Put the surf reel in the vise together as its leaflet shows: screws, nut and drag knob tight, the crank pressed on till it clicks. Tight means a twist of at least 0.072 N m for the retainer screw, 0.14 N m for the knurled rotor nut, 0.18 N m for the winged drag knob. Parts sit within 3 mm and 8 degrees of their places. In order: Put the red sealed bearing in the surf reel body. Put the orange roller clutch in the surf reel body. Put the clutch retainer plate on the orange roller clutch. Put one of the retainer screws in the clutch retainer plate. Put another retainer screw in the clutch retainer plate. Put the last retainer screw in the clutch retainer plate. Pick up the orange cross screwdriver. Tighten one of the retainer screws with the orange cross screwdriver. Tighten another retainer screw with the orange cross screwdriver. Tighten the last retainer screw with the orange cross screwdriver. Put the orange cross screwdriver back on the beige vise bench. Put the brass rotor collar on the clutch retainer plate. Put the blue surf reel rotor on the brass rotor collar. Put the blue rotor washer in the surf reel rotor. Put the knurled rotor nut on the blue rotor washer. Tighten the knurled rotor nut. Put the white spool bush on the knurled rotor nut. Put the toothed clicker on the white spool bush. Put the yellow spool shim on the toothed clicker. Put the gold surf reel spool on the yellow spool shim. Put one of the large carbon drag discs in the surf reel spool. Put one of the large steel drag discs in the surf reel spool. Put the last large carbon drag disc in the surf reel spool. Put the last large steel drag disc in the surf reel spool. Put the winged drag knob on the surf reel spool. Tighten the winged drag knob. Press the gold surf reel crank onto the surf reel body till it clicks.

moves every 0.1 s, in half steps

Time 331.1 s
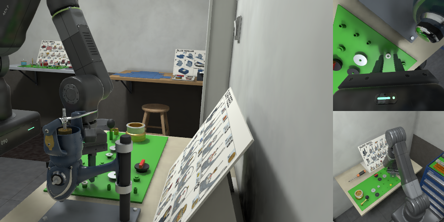C514 R452592414500600500415500447028e431447440

hold
R499498502
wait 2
R499498502500500500495
R499498502500500500504
hold
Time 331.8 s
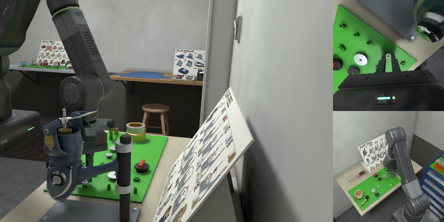C514 R452592414500600500415500447015e431447440

hold
R499482502
R499458502
R500426503
R502400504
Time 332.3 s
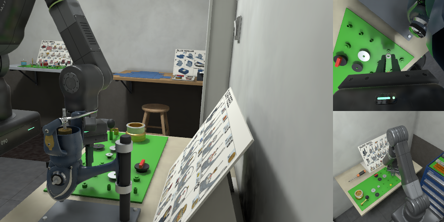C514 R453583414500600500415500447015e425440443

R500382503
R499376502
R497374500
R495376493
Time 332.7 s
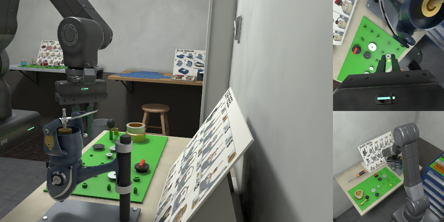C514 R453557414501600500415500447015e405427451

R494380474
R492386451
R491396427
R494414411
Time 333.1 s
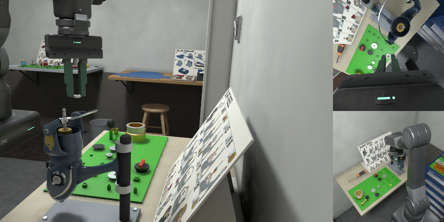C514 R451532404501600500415501447015e391421453

R497454408499502502500
R500494416
R500528445
R498544472
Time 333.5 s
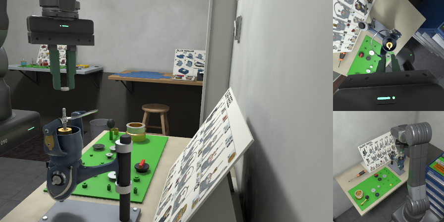C514 R451528387500600500415500448015e395424445

R497538492
R498520499
R499508502
R499504502
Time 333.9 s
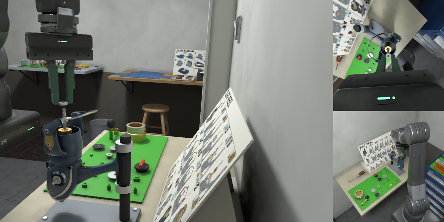C514 R451534386500600499415500448015e397425443

R499502502
hold
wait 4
R500500503
R502504501
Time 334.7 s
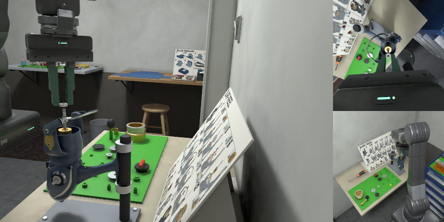C514 R451534386500600499415500448015e398425443

R502508501
R500510500
R500510500
R500512500
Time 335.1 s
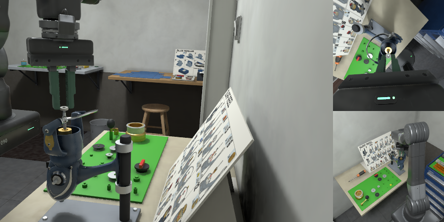C514 R451537386500600500415500448015e399426442

R501510498
R501510498
R501510498
R500498500500500500500
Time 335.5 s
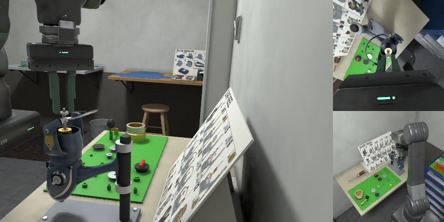C514 R451539386500600500415500448015e400427441

hold
hold
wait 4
R501502498498500499500
R503506500
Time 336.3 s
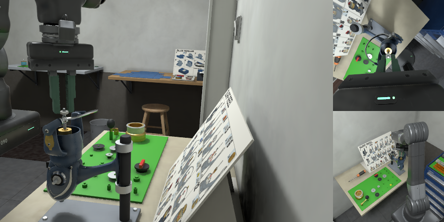C514 R451538386499600500415499448015e400426441

R503510500
R503512500
R503510500
R503510500
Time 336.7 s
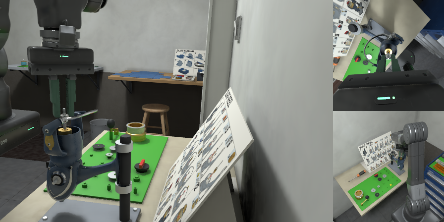C514 R451540386499600500415499448015e401427441

R503510500
R501510498
R500510500
R500512500
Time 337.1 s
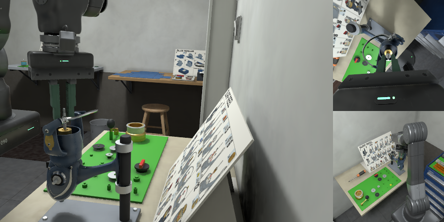C514 R451543386499600500415499448015e402428440

R501510498
R503508500
R503508500
R503510500
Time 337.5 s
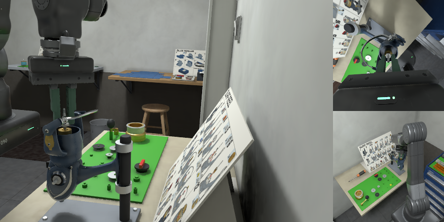C514 R451545386499600500415499448015e403428439

R501510498
R501510498
R503508500
hold
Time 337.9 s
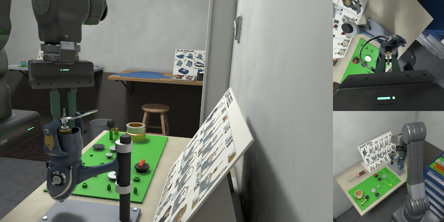C514 R451546386499600500415499448015e403429439

R500500500
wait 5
R499500502
hold
hold
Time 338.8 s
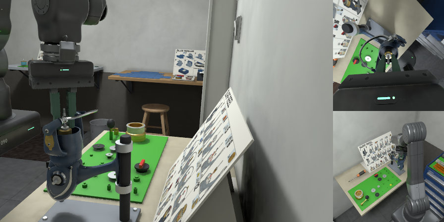C514 R451546386500600500415500448015e403429439

hold
R499498502
hold
hold
hold
R499498502500500500515
R499498502500500500509
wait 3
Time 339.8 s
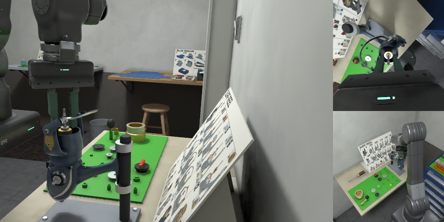C514 R451546386500600500415500448024e403429439

hold
R499496502
R499478502
R502454501
R500426503
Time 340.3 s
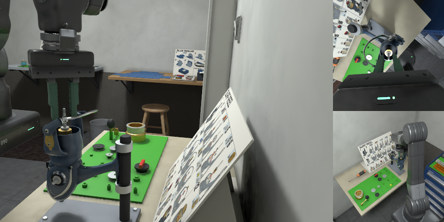C514 R452540386500600500415500448024e401427440

R499410510
R501440545
R505488580500500500507
R506534597
